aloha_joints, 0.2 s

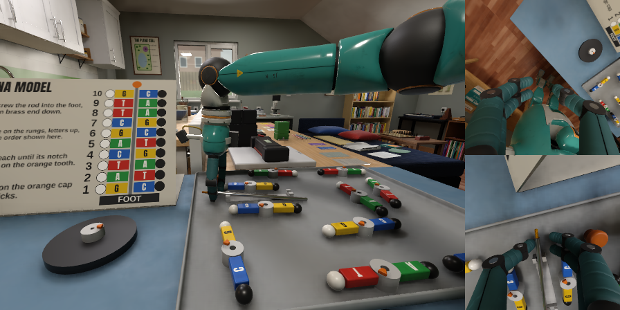R joints 85 45 -62 73 -101 86 -109, 589 -170 25, 3 4 -100, 89 -46 1, 22, tips 0 -20 145, 12 19 146, -12 19 146. L joints 116 84 -58 114 -57 111 2, 364 248 346, -1 0 -100, 45 -89 0, 30, tips 0 24 146, 12 -23 147, -12 -23 147. Torso joints 447. Base. Head -24 15. Camera 191 -38 217, 88 -39 -26, -40 -91 0
[2.032, 1.470, -1.014, 1.989, -0.998, 1.931, 0.028, 0.24, 0.000, 0.024, 0.146, 0.012, -0.023, 0.147, -0.012, -0.023, 0.147, 1.481, 0.793, -1.090, 1.275, -1.756, 1.499, -1.899, 0.17, 0.000, -0.020, 0.145, 0.012, 0.019, 0.146, -0.012, 0.019, 0.146, 0.447, 0.000, 0.000, 0.000, -0.416, 0.262]

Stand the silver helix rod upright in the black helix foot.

[2.032, 1.470, -1.014, 1.989, -0.998, 1.931, 0.028, 0.24, 0.000, 0.024, 0.146, 0.012, -0.023, 0.146, -0.012, -0.023, 0.146, 1.480, 0.794, -1.090, 1.276, -1.756, 1.498, -1.899, 0.17, 0.000, -0.020, 0.145, 0.012, 0.018, 0.146, -0.012, 0.019, 0.147, 0.447, 0.000, 0.000, 0.000, -0.415, 0.262]
